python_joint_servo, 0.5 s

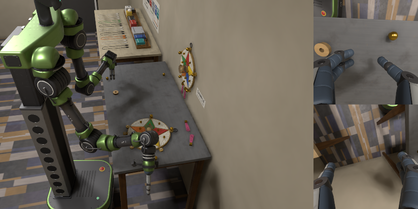R joints 20 18 101 -38 -101 -123, 520 -450 973, 0 0 -100, 0 100 0, 126, tips 0 -75 146, 12 74 147, -12 74 147. L joints 63 -2 110 -22 -75 -146, 240 613 882, 0 -1 -100, -13 99 -1, 49, tips 0 34 145, 12 -33 147, -12 -32 146. Torso joints 668. Base. Camera 487 -1216 2110, 6 76 -64, 100 -4 4
right.servo_j([0.346, 0.307, 1.770, -0.663, -1.757, -2.149])
right.gripper.move(0.126)
right.move_thumb(0.000, -0.075, 0.146)
right.move_index(0.012, 0.074, 0.147)
right.move_middle(-0.012, 0.074, 0.147)
left.servo_j([1.092, -0.026, 1.917, -0.386, -1.314, -2.548])
left.gripper.move(0.049)
left.move_thumb(0.000, 0.034, 0.145)
left.move_index(0.012, -0.033, 0.147)
left.move_middle(-0.012, -0.032, 0.146)
torso.move(0.668)
base.move(0.000, 0.000, 0.000)

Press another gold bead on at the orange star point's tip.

right.servo_j([0.346, 0.307, 1.769, -0.664, -1.756, -2.149])
left.servo_j([1.262, 0.083, 1.733, -0.372, -1.221, -2.566])
left.gripper.move(0.050)
